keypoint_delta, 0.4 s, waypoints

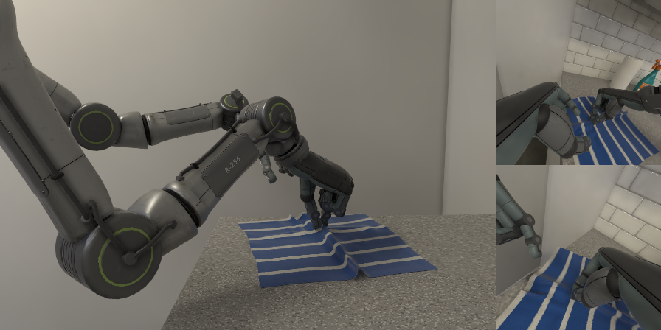R 133 281 792, -3 98 22, 99 0 12, 0, tips 18 46 149, 21 60 149, 8 54 74, -12 51 67, -26 49 61. L 76 210 889, 1 64 -76, -100 0 -2, 30, tips 18 -23 148, 18 -89 149, 7 -52 88, -12 -48 79, -25 -46 71. Camera 309, -1 20 98, 100 5 0

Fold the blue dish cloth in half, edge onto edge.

R500482500499500500499500500t503528489i504473488m500500500r500500500l500500500 L532507486519521516509520523t500496500i500504500m500500500r500500499l500500501
